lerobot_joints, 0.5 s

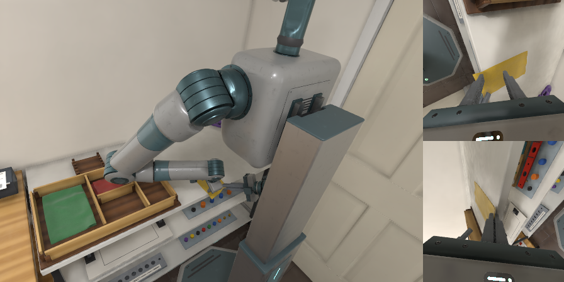R joints 20 37 -123 106 -68 -78 36, 257 -109 2, 80 41 -44, -49 1 -87, 2. L joints 38 23 -117 126 -9 -86 23, 282 -4 49, 45 -30 -84, 88 -2 47, 54. Torso joints 929. Base. Camera -319 550 855, 62 -56 -56, -60 -79 12
{"right_j1.pos": 20.3, "right_j2.pos": 36.9, "right_j3.pos": -123.0, "right_j4.pos": 105.9, "right_j5.pos": -67.6, "right_j6.pos": -78.2, "right_j7.pos": 36.1, "right_grip.pos": 2, "left_j1.pos": 37.7, "left_j2.pos": 22.7, "left_j3.pos": -117.3, "left_j4.pos": 126.1, "left_j5.pos": -8.5, "left_j6.pos": -85.8, "left_j7.pos": 23.0, "left_grip.pos": 42, "t1.pos": 928.6, "forward.pos": 0.0, "left.pos": 0.0, "turn_left.pos": 0.0}

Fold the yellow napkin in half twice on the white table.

{"right_j1.pos": 20.4, "right_j2.pos": 37.0, "right_j3.pos": -123.1, "right_j4.pos": 106.0, "right_j5.pos": -67.1, "right_j6.pos": -77.7, "right_j7.pos": 36.2, "right_grip.pos": 0, "left_j1.pos": 26.9, "left_j2.pos": 21.4, "left_j3.pos": -126.4, "left_j4.pos": 115.4, "left_j5.pos": -40.7, "left_j6.pos": -88.1, "left_j7.pos": 26.8, "left_grip.pos": 38, "t1.pos": 928.5, "forward.pos": 0.0, "left.pos": 0.0, "turn_left.pos": 0.0}
